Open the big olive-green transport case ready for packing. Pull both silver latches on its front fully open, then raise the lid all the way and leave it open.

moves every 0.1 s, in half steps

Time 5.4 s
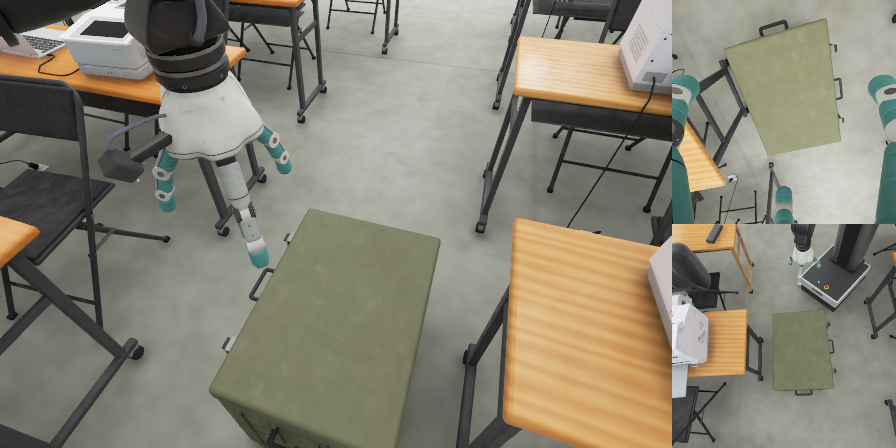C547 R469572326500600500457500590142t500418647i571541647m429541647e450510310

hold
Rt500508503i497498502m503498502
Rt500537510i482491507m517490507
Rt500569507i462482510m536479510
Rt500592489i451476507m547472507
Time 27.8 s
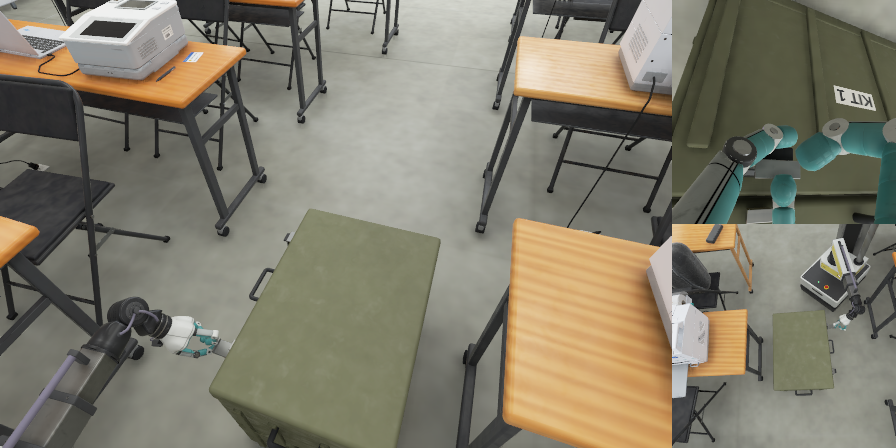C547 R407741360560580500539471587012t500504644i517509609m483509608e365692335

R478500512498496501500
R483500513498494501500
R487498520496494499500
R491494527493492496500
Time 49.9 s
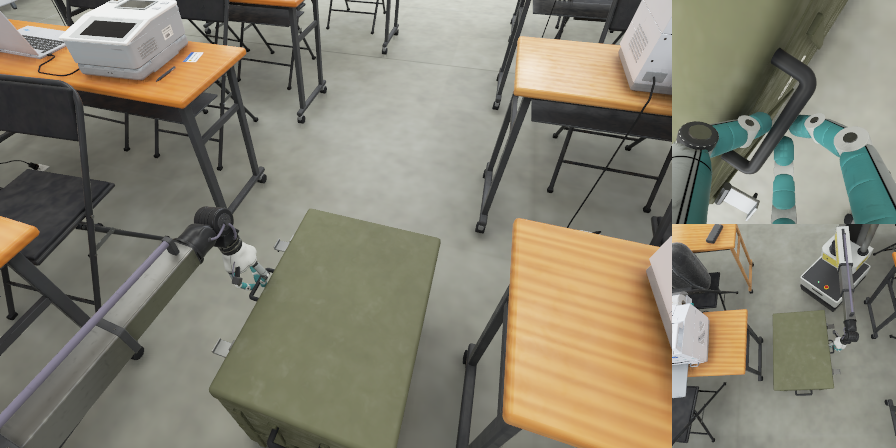C547 R435723400526596491409527532014t500480646i511506647m489506647e410664383

Ri495497500m506497500
R502500499i495497499m506497499
Rt500503499i494496496m506496496
Rt500515494i480488485m520488485
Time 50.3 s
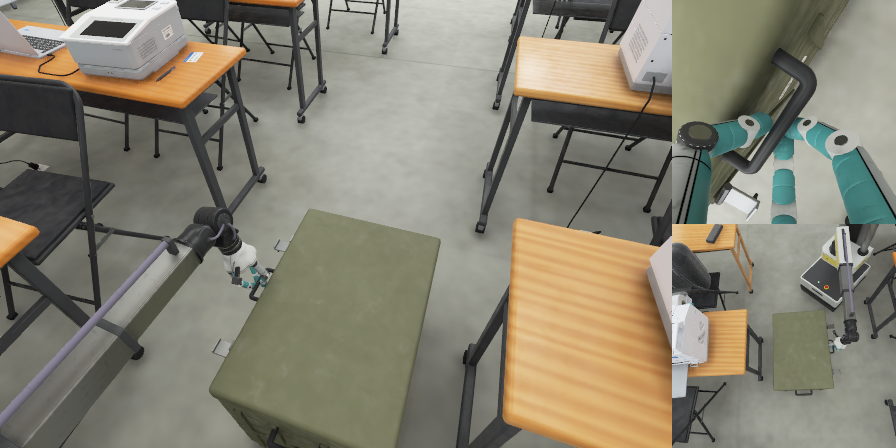C547 R435723400526596491410528532006t500481645i507503647m494503647e409664383

Rt500526486i468482471m531482470
Rt500528483i465481465m535480464
hold
Rm534481466
Ri466482467
hold
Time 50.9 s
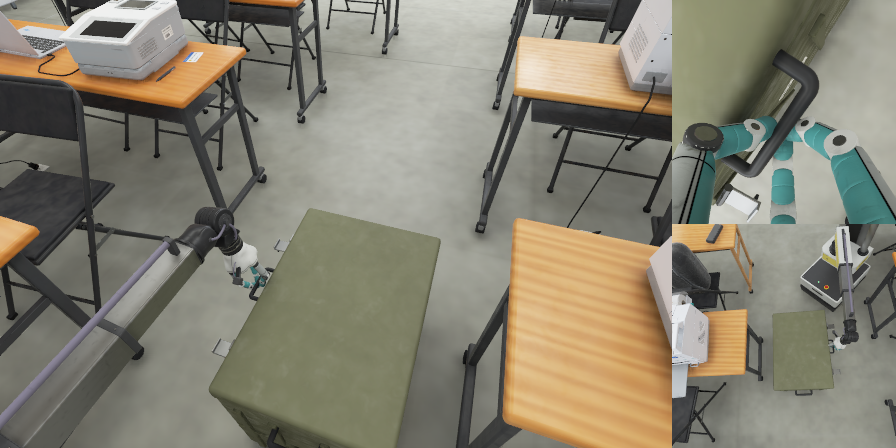C547 R436723400526596491409527532000t500485644i505501645m495501645e410664382

R500498500
R500496500
hold
R498494501
R498494501
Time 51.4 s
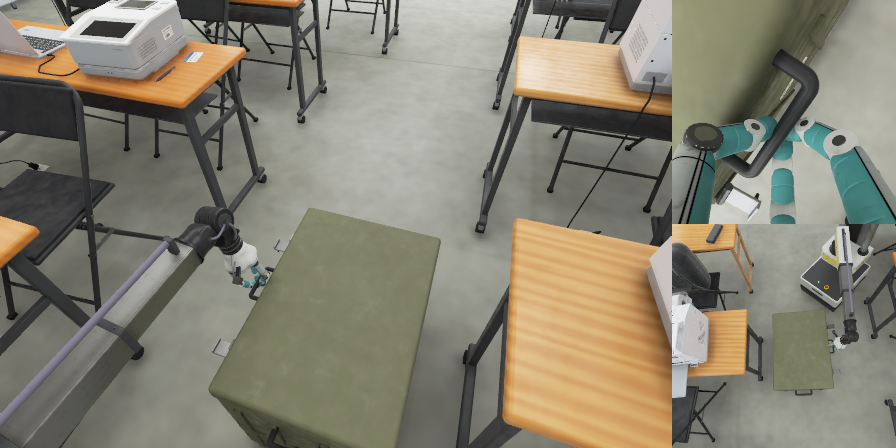C547 R436723400526596491409527532000t500485644i505501645m496501645e410664382

R498494501
R498494501
R498494501
R498492501
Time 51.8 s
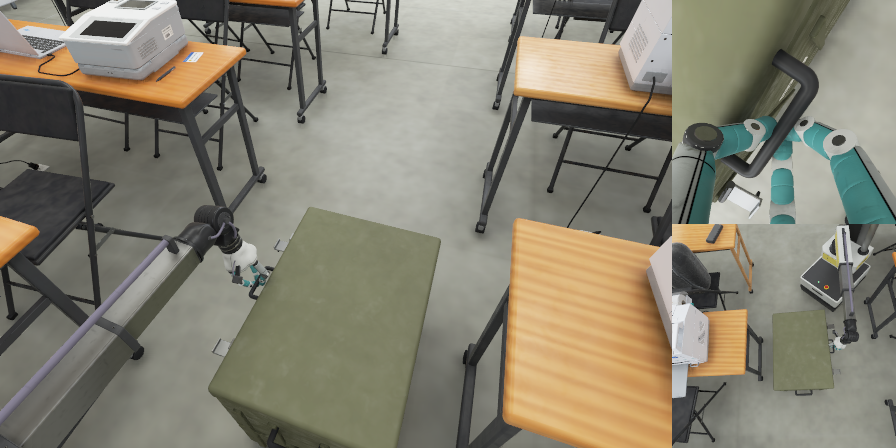C547 R436722400526596491409527532000t500485644i505501645m496501645e410662382

R498492501
R498490501
R498490501
R498490501
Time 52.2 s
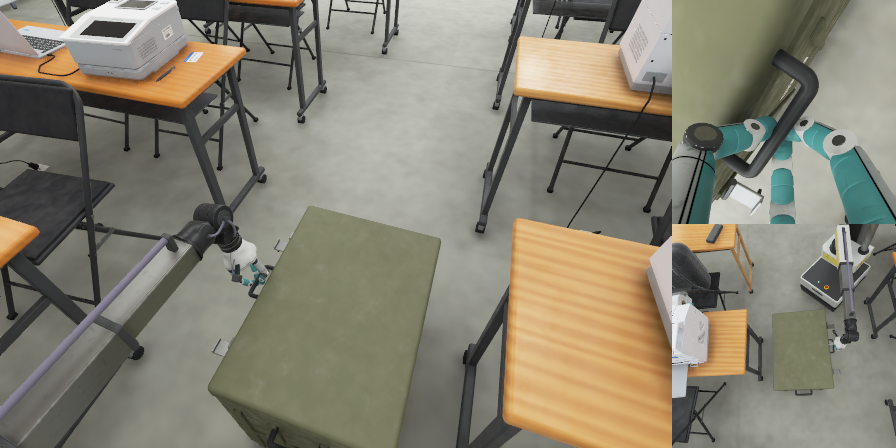C547 R436720400526596491409527532000t500485644i505501645m496500645e410661382

R498490501
R498490501
R496490501
R496490501
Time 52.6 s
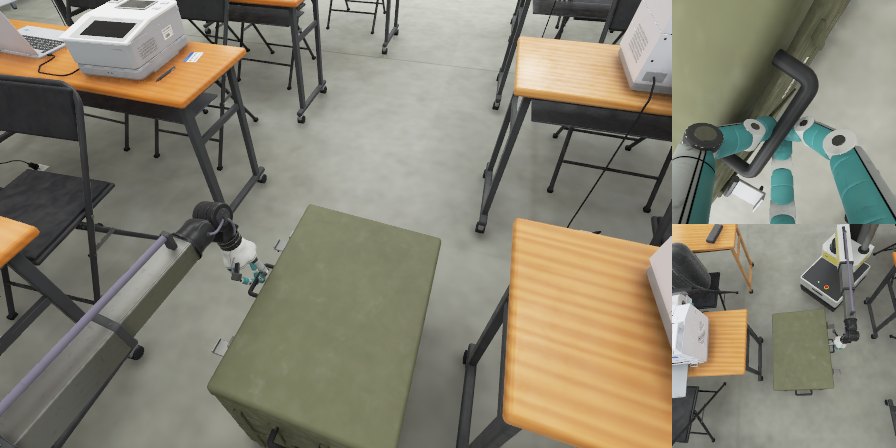C547 R436718399526596491409527532000t500485644i505500645m495500645e410659382

R496488501
R496488501
R496488501
R496488501
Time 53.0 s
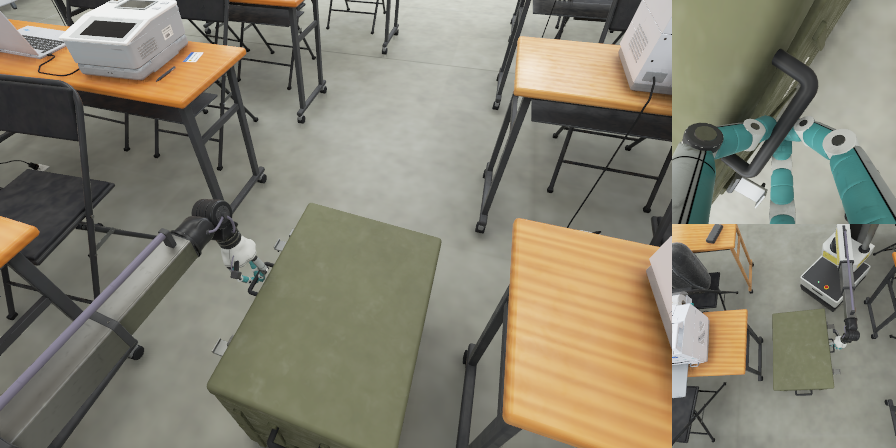C547 R436716399526596491409527532000t500485644i505500645m496500645e410657382

R496486501
R494486502
R494488502
R494488502
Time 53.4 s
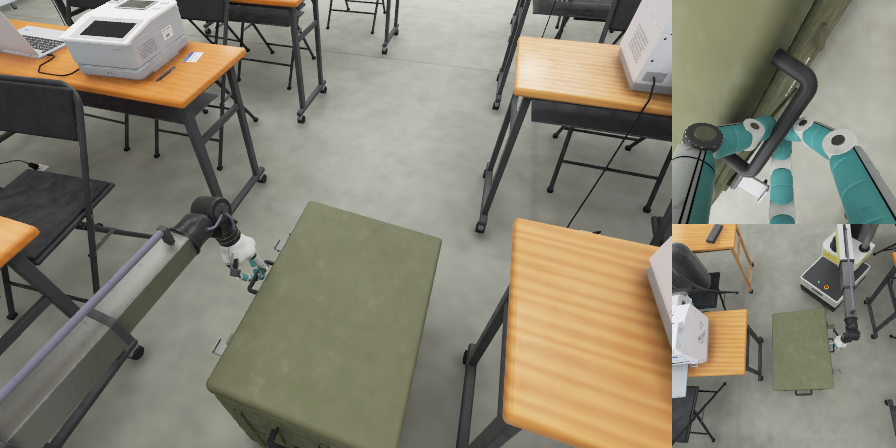C547 R437714399526596491409527533000t500485644i505500645m495500645e411655382

R494488502
R492486502
R492486502
R492486502
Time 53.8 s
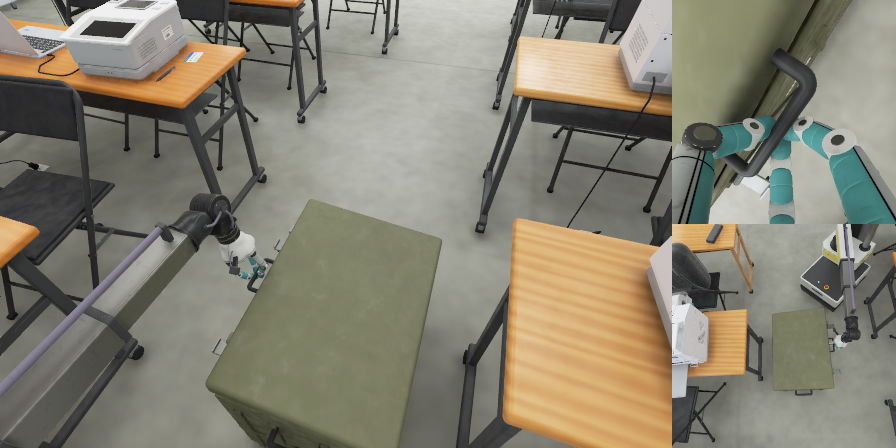C547 R437711399526596491410527533001t500484645i505499645m495499645e411652382

R492488502
R492488502
R490488503
R490488503
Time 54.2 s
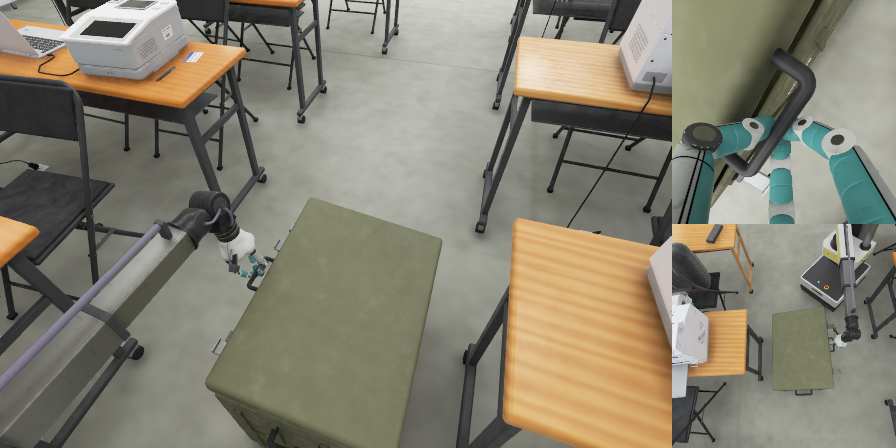C547 R437709399526596491410527533002t500484645i505499645m495499645e411650382

R490488503
R490488503t500527483i467485468
R488488503
R488488503
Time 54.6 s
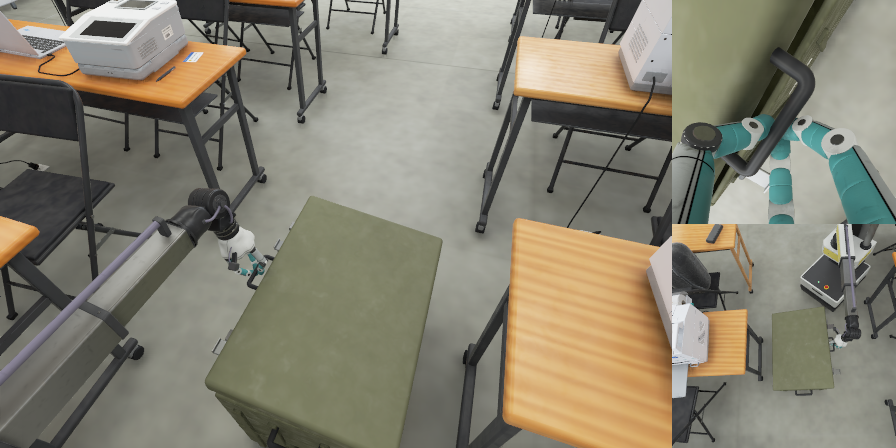C547 R437707399526596491410528533002t500483645i505498645m496498645e411648382

R488488503
R488488503
R486490504
R486490504
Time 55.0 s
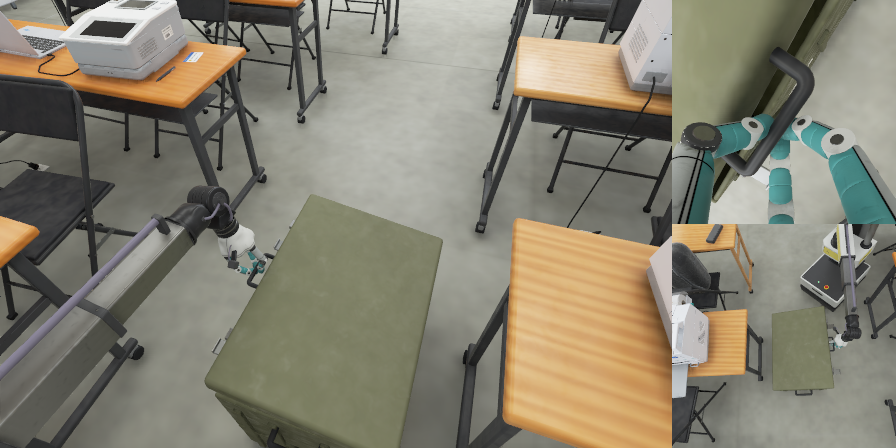C547 R438705399526596491410528533002t500483645i505498645m496498645e411646382

R486490504
R486490504
R485492504
R485492504
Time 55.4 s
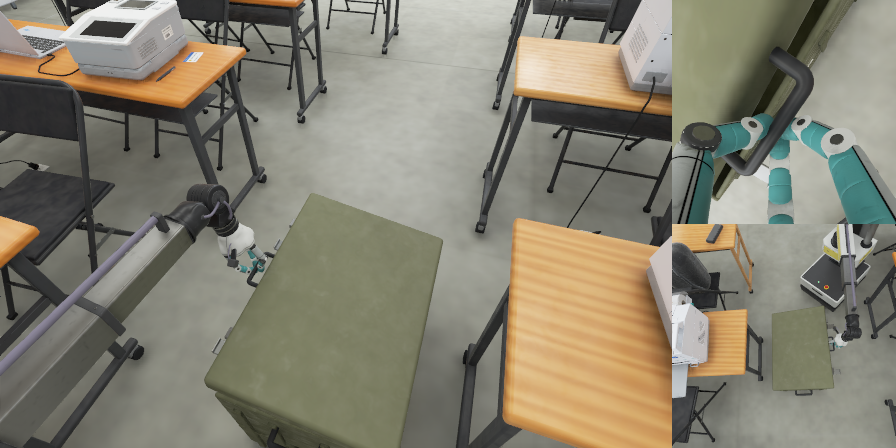C547 R438704399526596491410528533003t500482645i505498644m496498645e411645382

R485492504
R485492504
R485494504500500500500
R483494505
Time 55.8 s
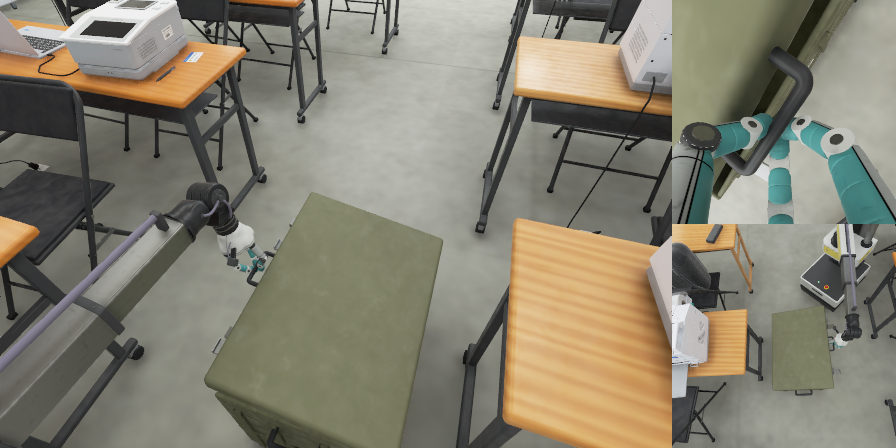C547 R438703399526596490410528533003t500482646i505497644m496497645e412643382

hold
R483494505
hold
hold
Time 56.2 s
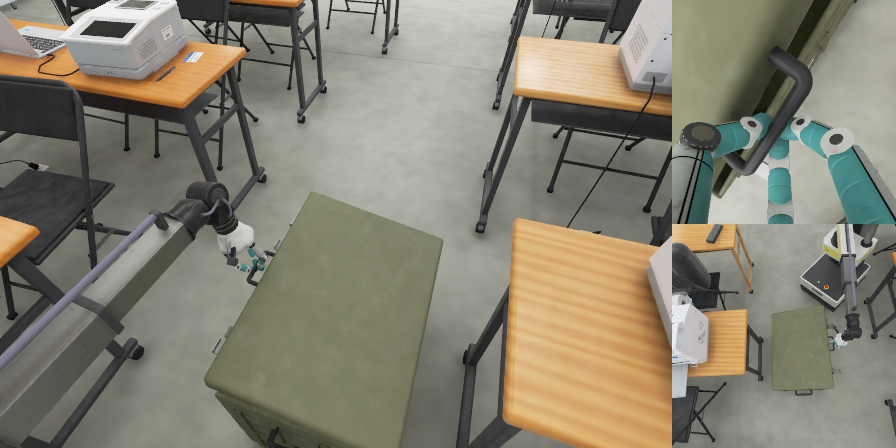C547 R438702399526596490410528533004t500481646i505497644m496497645e412643382

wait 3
R486498504
R490498503
R498498501
R506498498
R511498495
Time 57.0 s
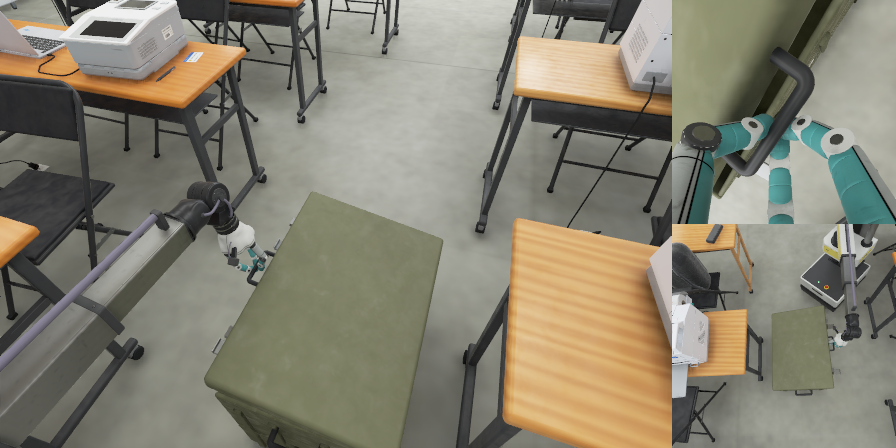C547 R438702399526596491409527532002t500483645i505498644m496498645e412643382

R516498492
R520498491
R517498494t500523485
R513498495i466485468
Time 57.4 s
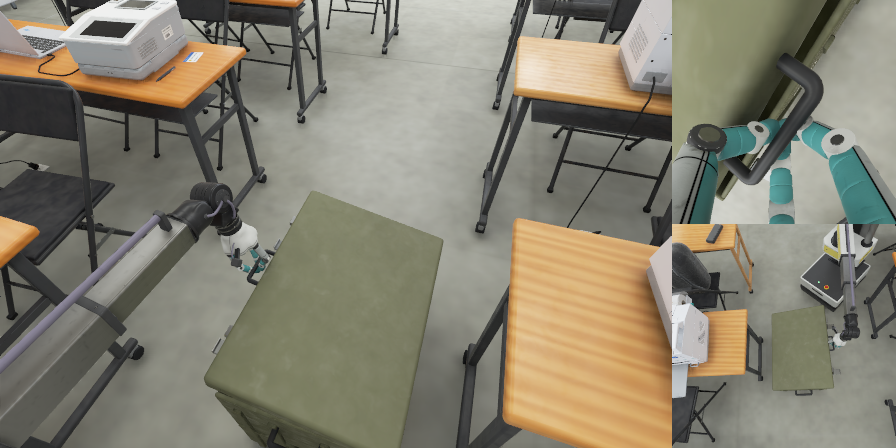C547 R440702398525596491409527532000t500489643i505499645m496499645e414643381

R511498495
R511498495i466484467
hold
hold
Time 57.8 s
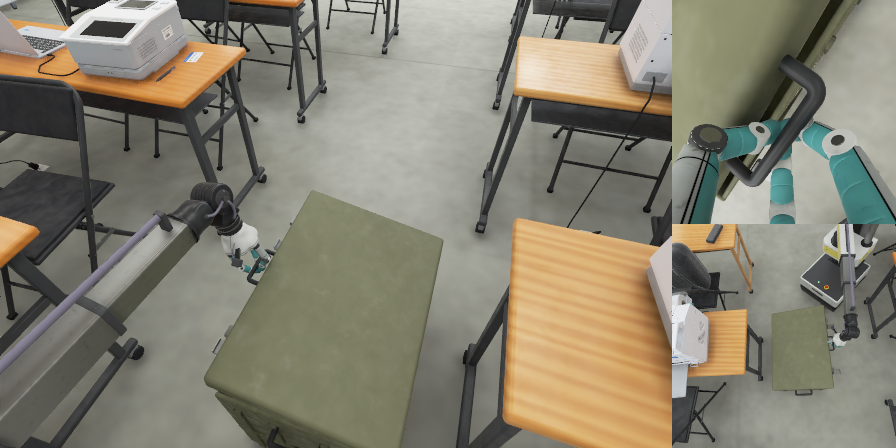C547 R441702398526596491409527532000t500490642i505500645m496500645e414643381

R511490495e508490498
R511474495e508474498
R509456496e506460498
R507444496e502454499
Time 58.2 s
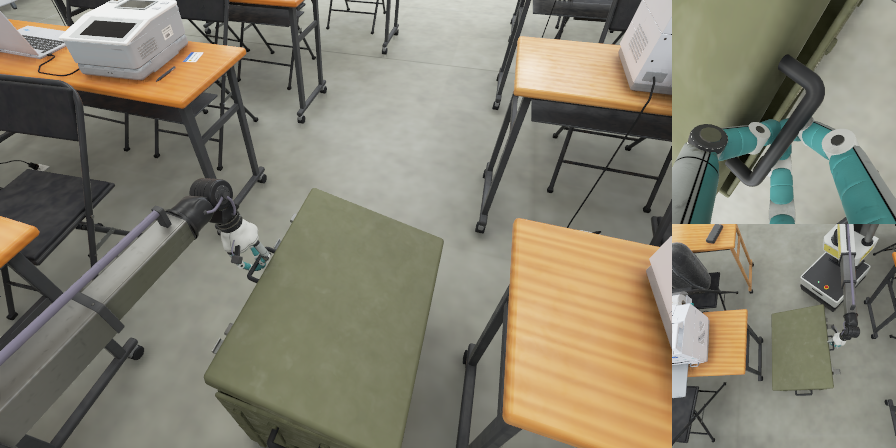C547 R442698397526596490410528533000t500490642i505499645m496499645e415638381

R502438499e496452501
R500440500e496454501
R494442502e494454502
R488452503e496454501
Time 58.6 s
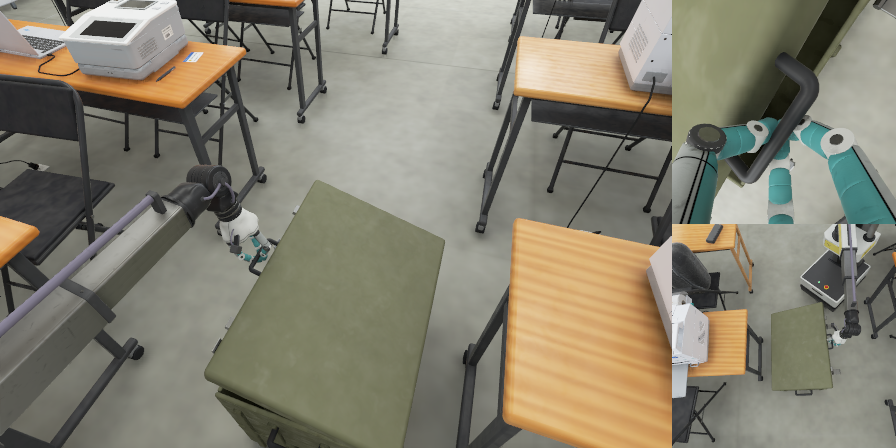C547 R444687396527596490410529533000t500487644i505497644m495497645e416628380

R483470505i466486468e492470502
Rt500525483
R477500508t500527483
R477498508
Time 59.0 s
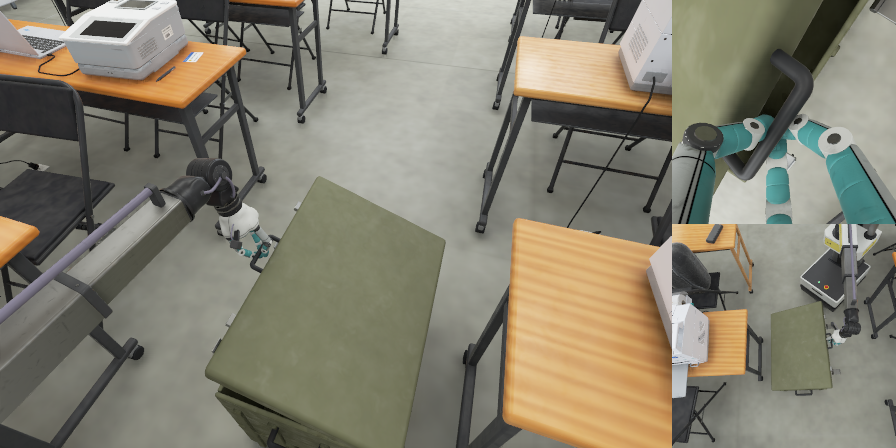C547 R445684396526596490410527533004t500484645i505495644m495495644e418624380

hold
hold
R485496504t500528482
R492496502
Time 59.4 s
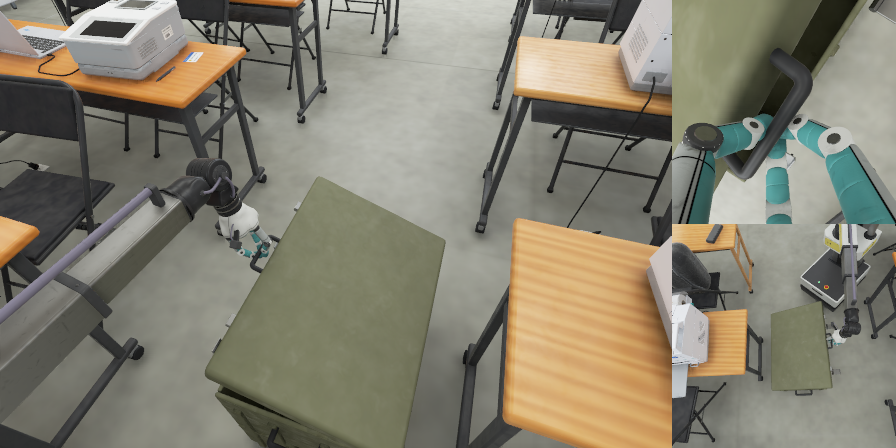C547 R444684396525596491409527533005t500483645i505494644m495494644e418625380

R503496497
R513496495
R518498491
R520498491
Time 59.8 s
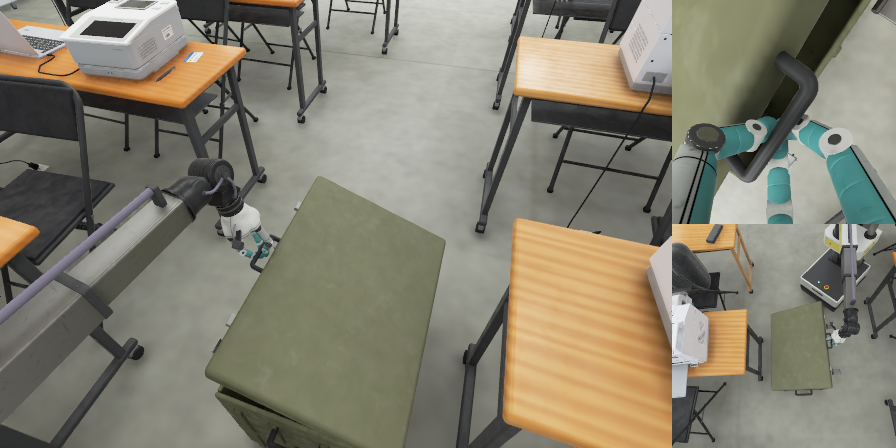C547 R446684396525596491409527532001t500486644i505496644m495496644e419624379

R518498491t500524484
R516498492m535485467
hold
R511500493t500522485i466485467
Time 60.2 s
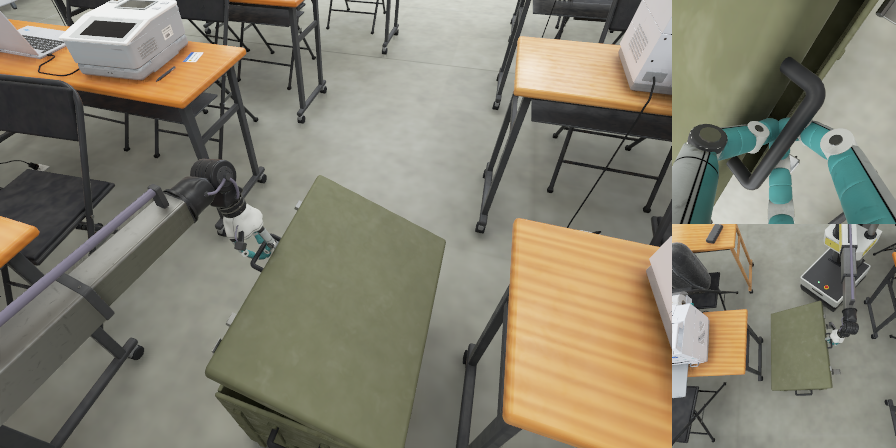C547 R447684395526596491409527532000t500489643i504498645m495498645e420624379

hold
hold
R505496497
R500500500
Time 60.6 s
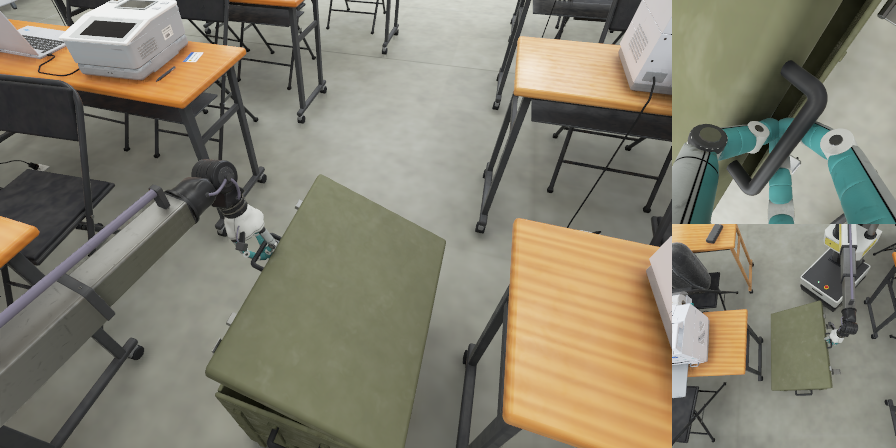C547 R448683395526596491410528533000t500489643i504498645m495498645e421624378

Ri467485467m534484466
R500502500t500521485
Ri468485467m533484466
Ri469485467m532485466
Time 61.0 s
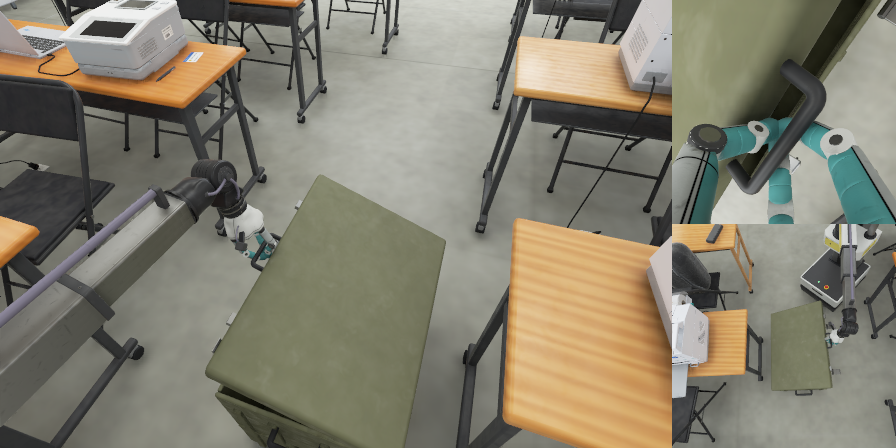C547 R448684395526596490410528532000t500489643i505498644m495498644e420625379

Rt500520485
Rt500517487i473487473m528487472
Rt500511492i480490482m521490481
Rt500505496i487494489m514494489
Rt500499500i495499496m506498496
Rt500493502i502503501m498502501
Ri502502501m498502501
R502496499t500506497i487494492m512494491
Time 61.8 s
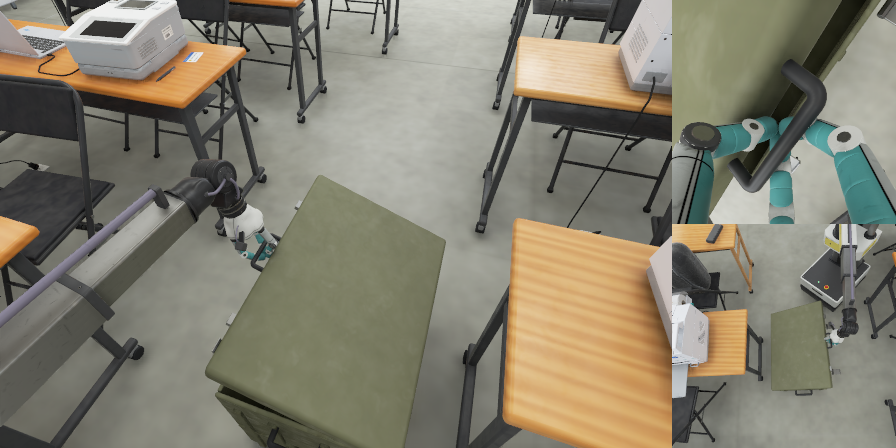C547 R448684395526596490410528532004t500485643i508501644m493501644e420625379

R502484499t500518490i473486478m526485477e504484499
R502466499t500524485i467482468m533482468e504468499
R501454498t500520487i468484470m532484470e501456498
R499456498t500520487e501456498
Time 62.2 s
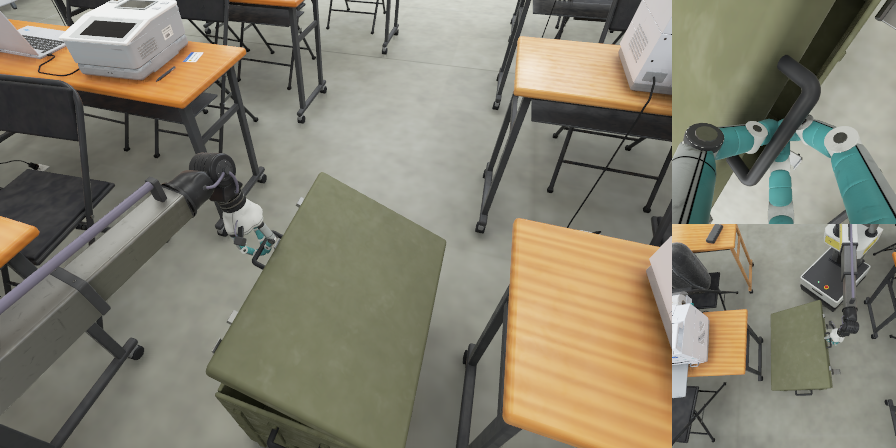C547 R449678395526596490410528533000t500488642i505497643m495498643e421619378

R496468499t500521487i468486471m532485470e498470501
R490486503t500522486i467486470m533486470
R485496504
R483500505t500523485m533486469
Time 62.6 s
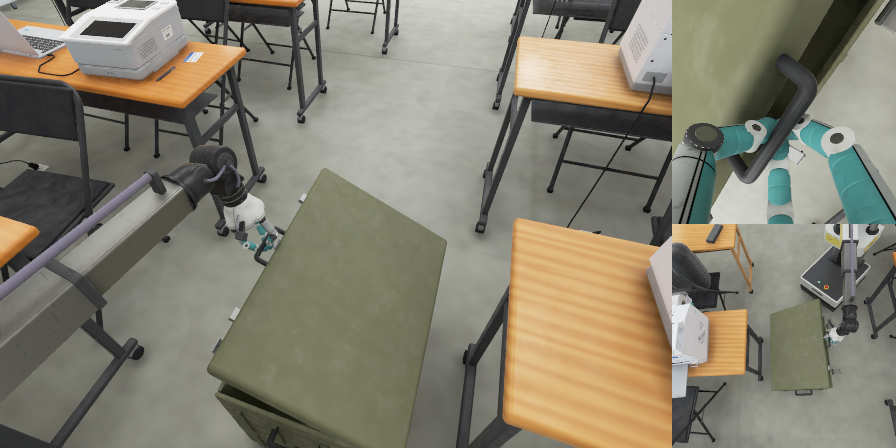C547 R450674394526596490410527533001t500487643i505496644m496497644e422615378

Rt500524485i466487469m534486468
hold
R486498504
R492498502t500525484
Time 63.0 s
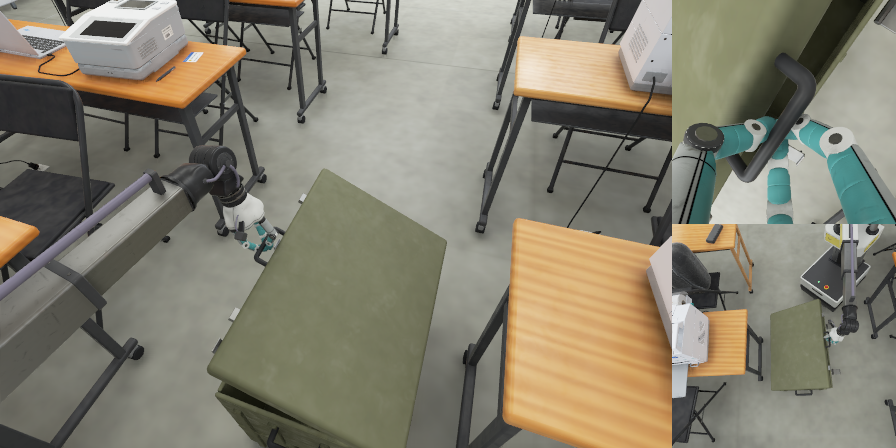C547 R450675394526596491410527533002t500486644i505496644m496496644e422615378

R499496498
R509496496
R518498491i465487468
R520500491
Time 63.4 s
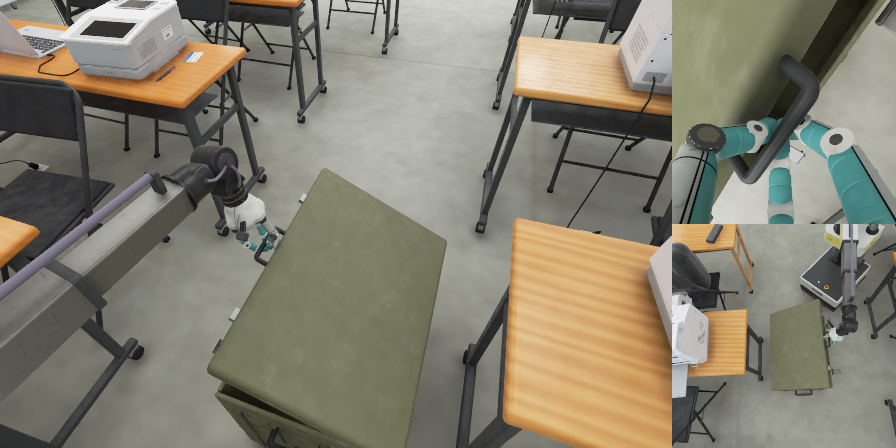C547 R451674394525596491409527532000t500488643i505498645m496498645e423615378

R520500491t500522485
R517498494
R515498494t500521486i465484467
hold
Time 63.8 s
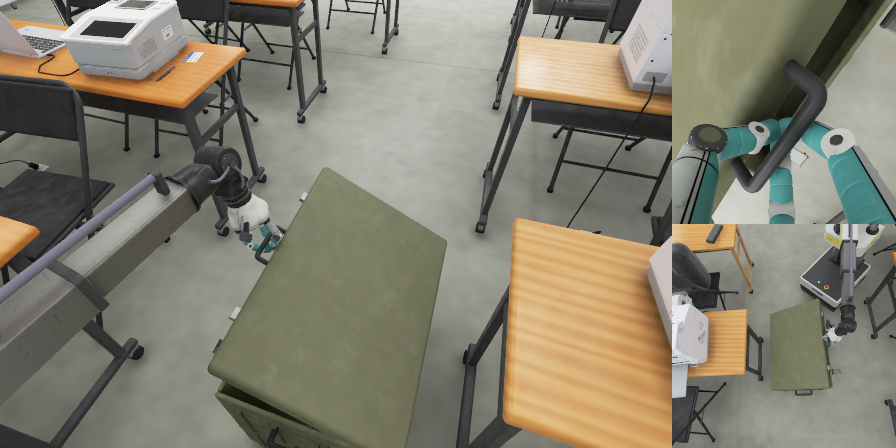C547 R453674393526596491410528533000t500490643i505498645m496499645e425615377

hold
R505500497
R503500497
R500500500m534484466
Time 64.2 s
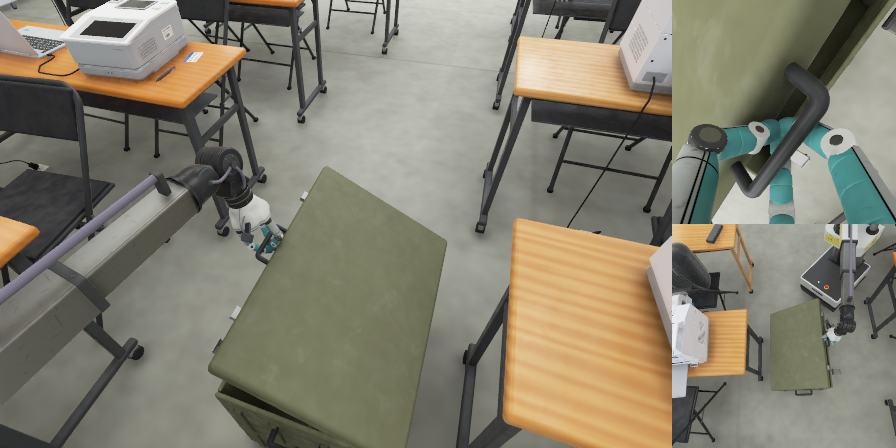C547 R454674393526596491410528533000t500490643i505498645m496499645e425615377

R500500500
R500500500
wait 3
R502500499t500518488i468486471m531485471
Rt500512492i475489479m525489479
R501494498t500506496i482493487m518492487
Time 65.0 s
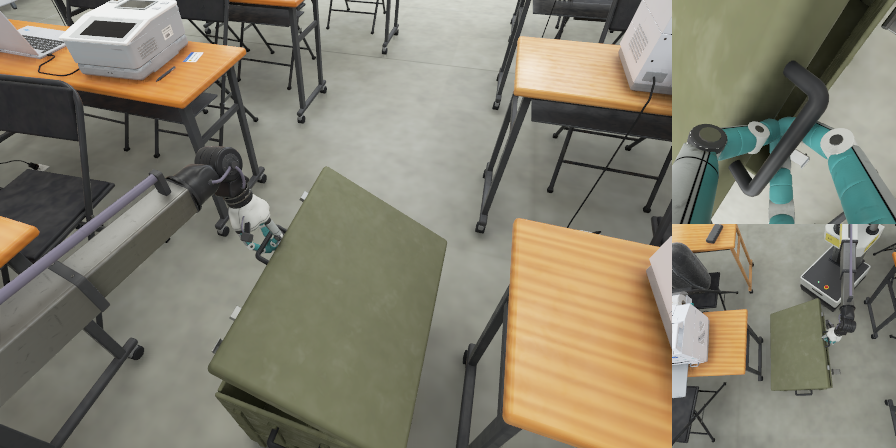C547 R453674393526596491410528533000t500489643i505498645m496499645e425615377

R501482498t500500499i490497493m510497493e502482499
R502466499t500494502i498502499m501501499e502466499
R502456499i499502499e502458499
R501458498m501500499e502460499
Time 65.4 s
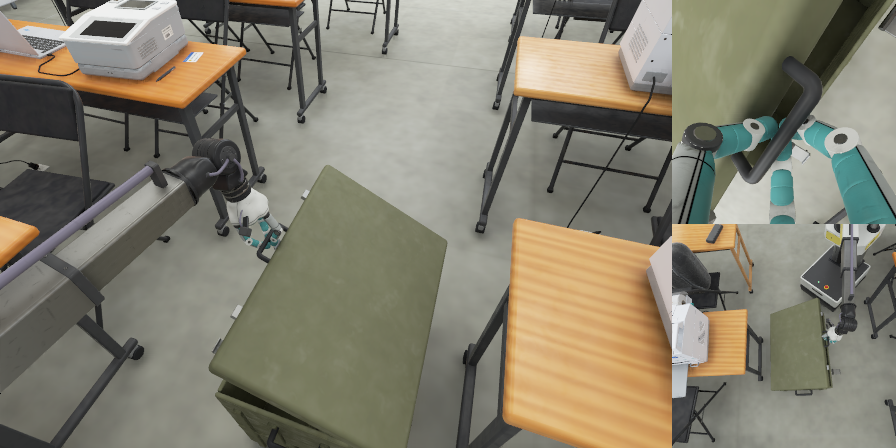C547 R453669393526596490410528533004t500484644i507501646m494502646e425609377

R499474498t500509496i485491489m515491489e500474500
R500490500t500522487i472484474m528483474
Rt500529482i466481466m534480465
hold
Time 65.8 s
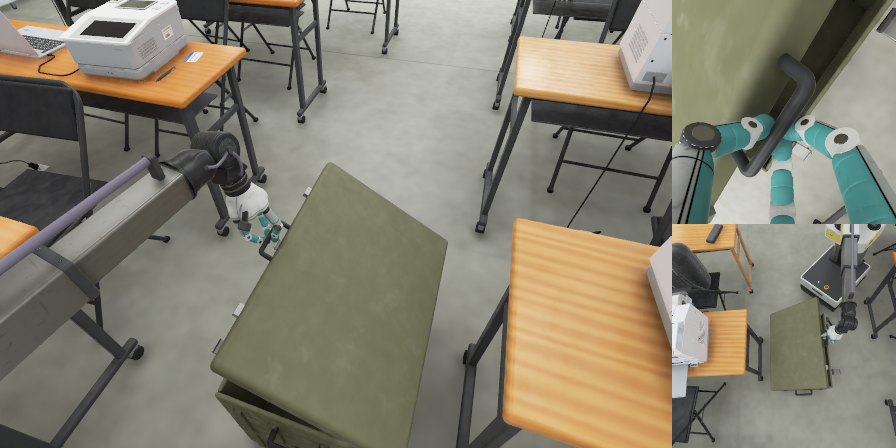C547 R454666393526596490410528533002t500484645i506500644m495500644e426606377

R496498501i467483468m533483468
Rt500527483
R498498501i466483468
R503498497m533483468
R511498495
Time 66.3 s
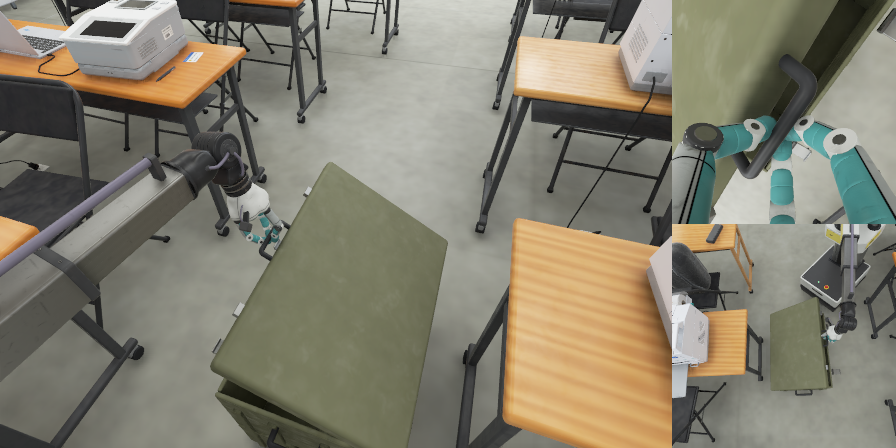C547 R455666392526596491409527533000t500486644i505500644m496500644e426606377

R519498493
R521498493i466484468m534483468
R519498493t500522486
R515498496
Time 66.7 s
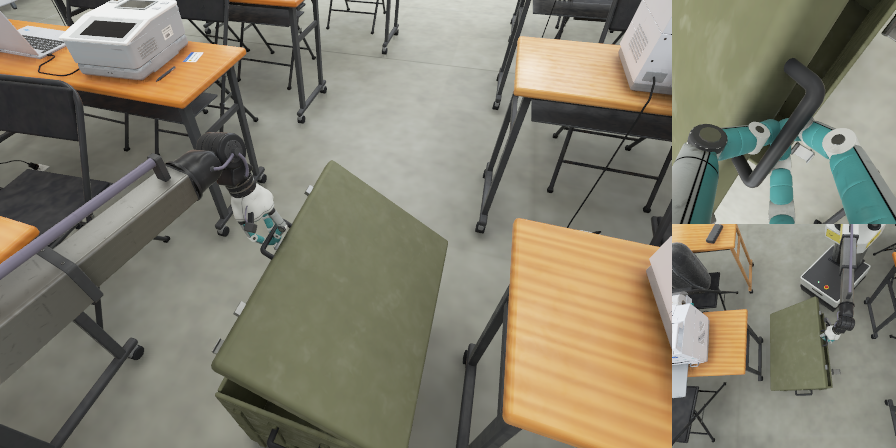C547 R457665392526596491409527532000t500490642i505499644m496499645e429606376

R514498496m535483467
R511500495
hold
hold
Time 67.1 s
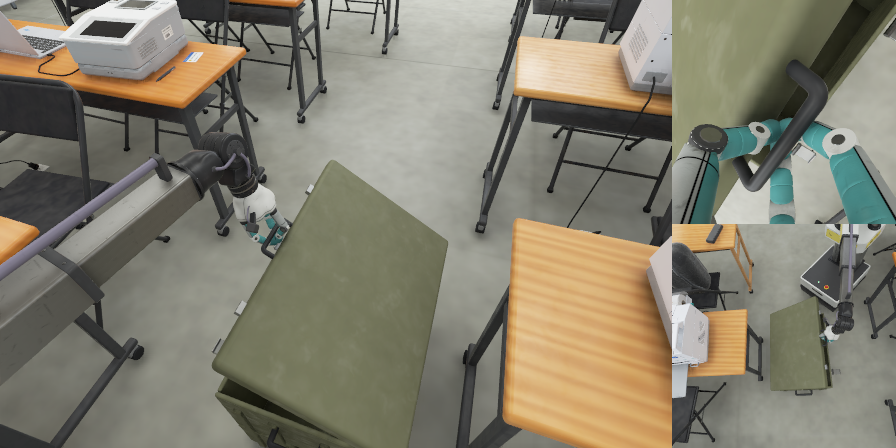C547 R458665391526596491409527532000t500490642i505499644m496499645e430606376

hold
hold
R500500500
R500500500t500520486m534483466
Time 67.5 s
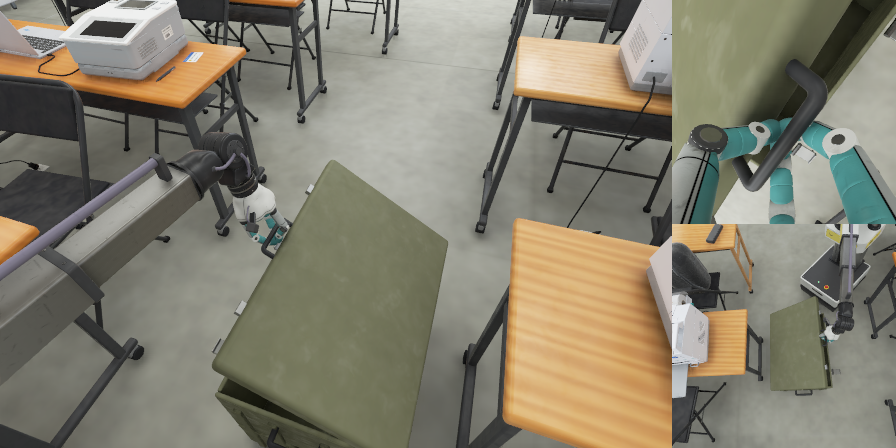C547 R458665392526596490410528532000t500490643i505499644m496499645e430606376

Ri467484467m533483466
hold
Rt500519486i468484468m532483467
Rt500515489i472486474m527486473
Rt500509493i479490482m521489481
Rt500504497i486494489m513493489
R502496499t500498500i495498496m505498496
R502486499t500493502i502502500m499501500e502486499
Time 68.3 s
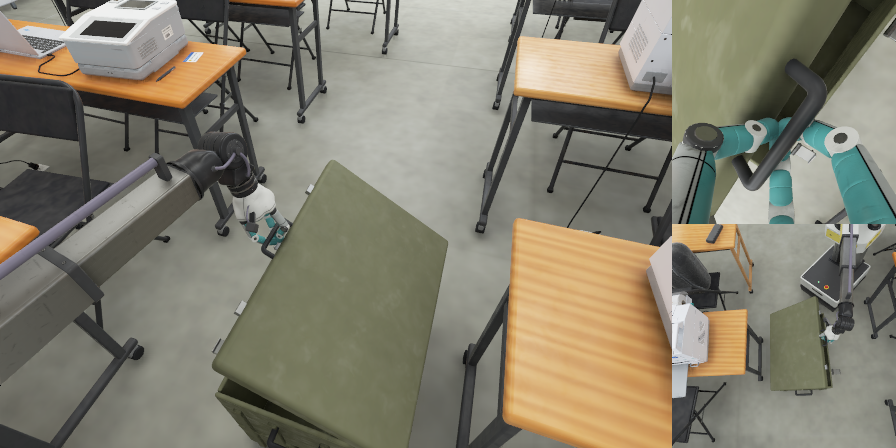C547 R458665392526596490410528532001t500487643i506499644m494499644e429606376

R502470499m499501500e502472499
R501462498t500498501i498499498m502498498e504462499
R501466498t500513494i483489486m517489486e501468498
Rt500525486i470483472m529482471
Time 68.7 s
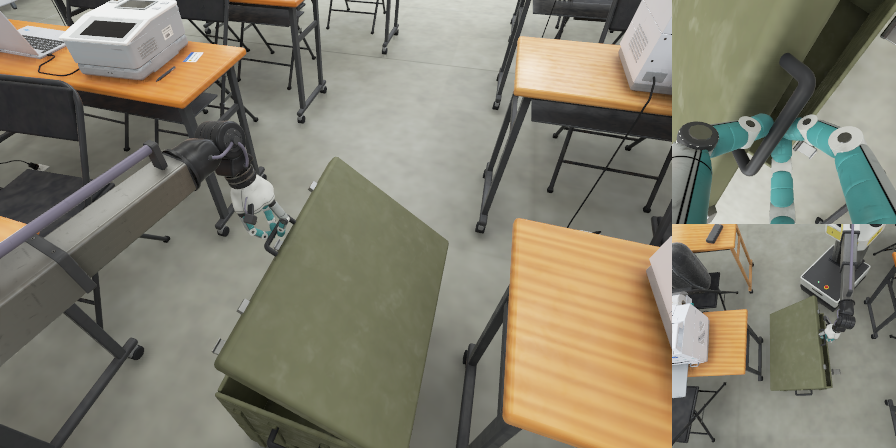C547 R458659391526596490410528533005t500482645i507501644m494501644e430600376

Rt500528482i468482468m532482467
Rt500528483i468483470m532483469
R494498502m532484470
R492496502i468484471
Rm533484470
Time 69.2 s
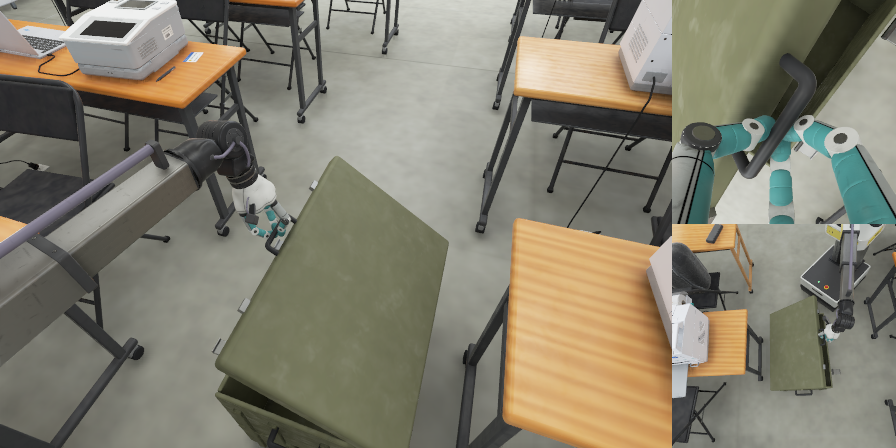C547 R459659391526596490410527533001t500484644i505499643m495499643e431599375

R496496501499500496500i467484470m533484469
R500494500498498492500i467484469
R504490499497498488500m534484468
R509486496496500485500
